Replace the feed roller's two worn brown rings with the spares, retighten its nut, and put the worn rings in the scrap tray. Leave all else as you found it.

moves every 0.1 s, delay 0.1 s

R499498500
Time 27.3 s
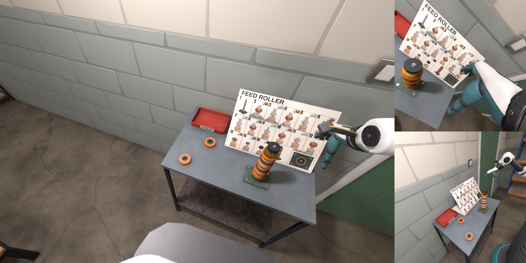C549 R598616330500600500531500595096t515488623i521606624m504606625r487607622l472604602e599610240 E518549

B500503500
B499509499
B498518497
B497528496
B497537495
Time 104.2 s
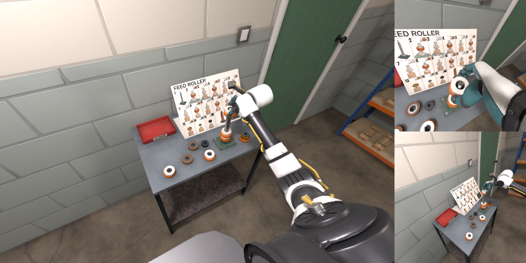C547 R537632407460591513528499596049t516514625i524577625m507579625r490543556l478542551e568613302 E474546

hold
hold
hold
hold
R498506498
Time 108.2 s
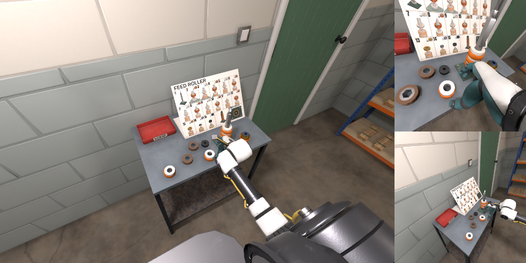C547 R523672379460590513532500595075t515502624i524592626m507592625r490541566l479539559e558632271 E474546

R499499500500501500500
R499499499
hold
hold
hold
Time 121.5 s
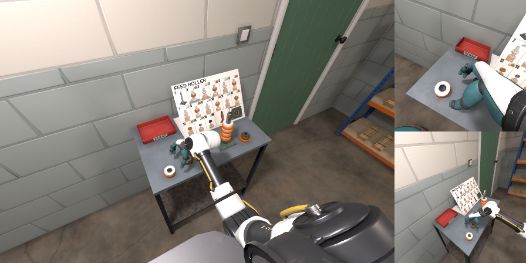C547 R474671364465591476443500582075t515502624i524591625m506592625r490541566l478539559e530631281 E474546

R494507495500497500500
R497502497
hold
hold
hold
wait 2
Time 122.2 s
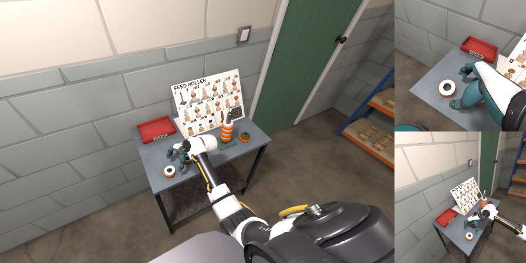C547 R473674363466591475441500581075t515502624i524591625m506592625r490541566l478539559e529631280 E474546

R493500495
R487503491
R484507488
R485512489
R490516492
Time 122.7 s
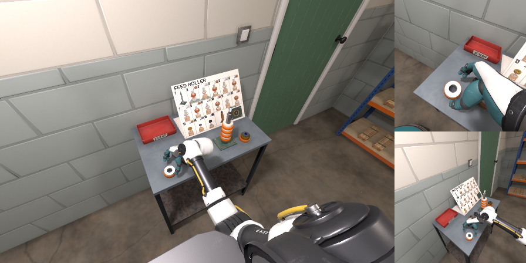C547 R467677360466590475441500581075t515502624i524591625m506592625r490541566l478539559e524632277 E474546

R494517495
R498514498
R499510499t500507500i500493500m500494500
R500505500t500513500i500487500m500488500
Rt500513500i500487500m500488500
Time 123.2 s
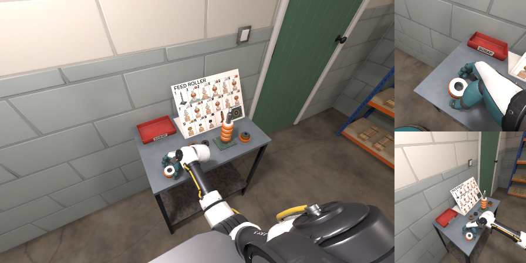C547 R466684358466590475441500581063t515508624i524585625m506586625r490541566l478539559e523632277 E474546

Rt500512500i500488500m500488500
Rt500499500i499500500m500495500
R499499499t501516498i499493499m500494498r500500499l501500499
Rt503534493i498485498m500487496r500500497l501500497
Rt504547486i498478496m500481494
Rt504545486i498478495r500500497
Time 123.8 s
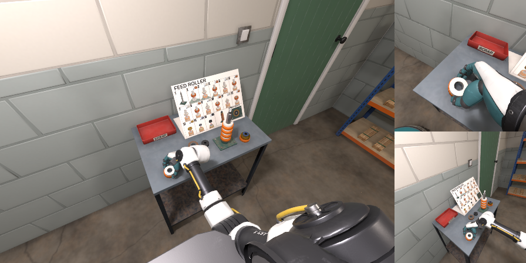C547 R466684359466591475441500581051t515513624i524579625m506579625r490540564l479540558e523632277 E474546

R499497499t504546484i498475494m500477493r500500497l501500498
R500490499l501501498
R501481500r500500497l500501498
R507471504501502500500l500500498
R514464508500503500500r500501497l500500498
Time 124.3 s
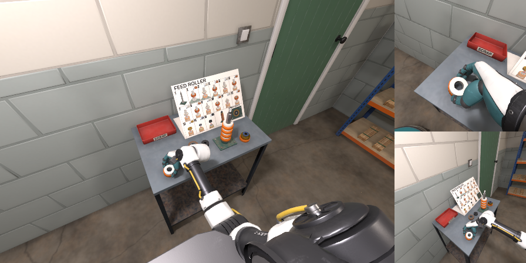C547 R467680359466591475441500581050t515514624i525578625m507579625r490540560l479540554e524632276 E474546

R523459513500504500500
R529456517500505500500r500501498l500501498
R533456519500506500500
R534456520500506500500
R535458521500505500500t505545484i496475494r500501499l500501499
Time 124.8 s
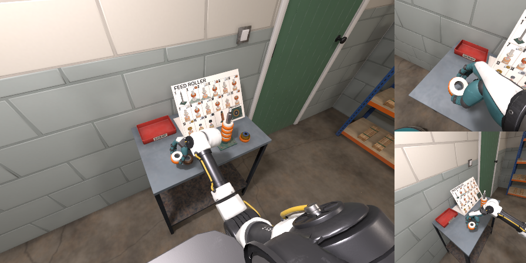C547 R480659367464591479449500586050t515514624i525578625m507579625r490541557l478541552e536631283 E474546

R536458522500505500500
R537460522500506500500
R538462522500506500500
R539462523500506500500
R540462524500505500500
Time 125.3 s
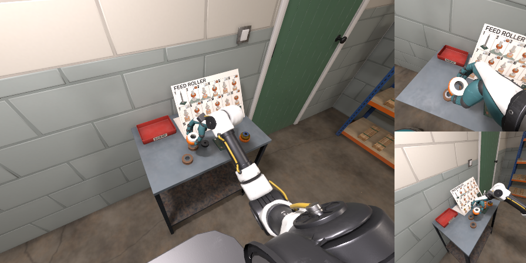C547 R497642377462591482457500590050t515514624i524579625m506579625r490542556l478542551e552625293 E474546

R540465523500505500500
R541465524500506500500
R541468524500506500500
R543470525500506500500
R545474526500506500500
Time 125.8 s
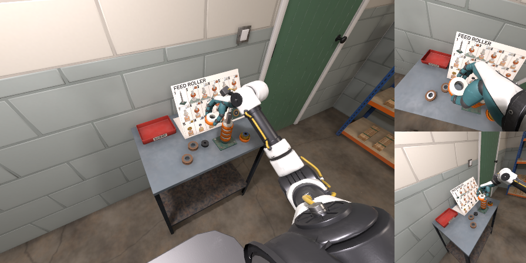C547 R520624391460591486467500594050t515514624i524579625m506579625r490542556l478542551e574607305 E474546

R545478527500506500500
R542485525501505500500
R540491523501505500500
R533498519500504499500
R526502515500503499500
